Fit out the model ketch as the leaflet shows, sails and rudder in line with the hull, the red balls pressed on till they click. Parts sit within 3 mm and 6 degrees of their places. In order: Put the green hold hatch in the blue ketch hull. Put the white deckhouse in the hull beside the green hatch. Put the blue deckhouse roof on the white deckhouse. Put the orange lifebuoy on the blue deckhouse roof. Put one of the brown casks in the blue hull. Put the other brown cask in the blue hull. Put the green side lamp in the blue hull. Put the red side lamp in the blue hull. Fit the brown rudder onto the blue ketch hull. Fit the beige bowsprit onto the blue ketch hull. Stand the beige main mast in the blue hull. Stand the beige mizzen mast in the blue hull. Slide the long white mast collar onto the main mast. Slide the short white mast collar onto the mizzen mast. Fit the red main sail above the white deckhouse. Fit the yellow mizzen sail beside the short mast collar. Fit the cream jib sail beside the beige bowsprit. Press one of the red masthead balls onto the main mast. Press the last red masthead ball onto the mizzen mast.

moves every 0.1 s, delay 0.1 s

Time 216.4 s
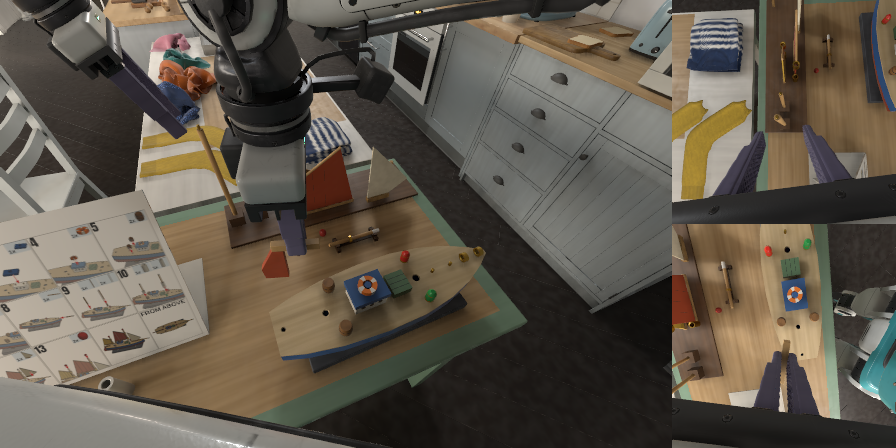C551 R483580301500600500514500401009e555499286 L426570364528595514544500410056e382534291 E509551

R483524475500485499500 L499519503499505502500
R485527478500486499500 L501515503500503501500
R490530484499490500500 L501510502500502501500
R496533492 L501507501
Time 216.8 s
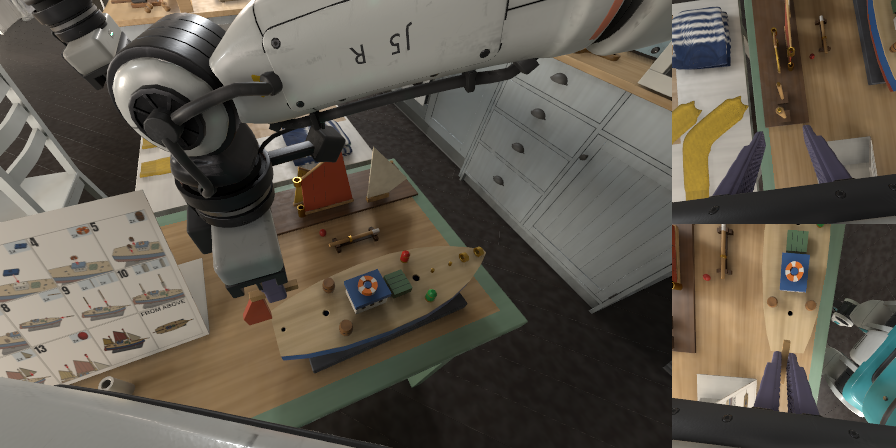C551 R477591291502600501535500407009e547504288 L425577365527596510537499407056e383536292 E509551

R500533498500499500500e493511505
R500529499 L500501500
R499522500
R500517500
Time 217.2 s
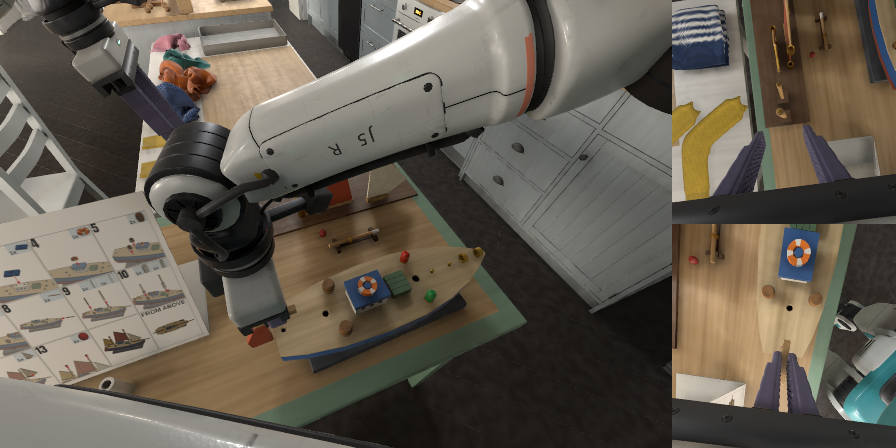C551 R476605289502600500537499407009e544510290 L425579365526596509537499407056e383537292 E509551

R500511501
R500506500
R501503501
hold
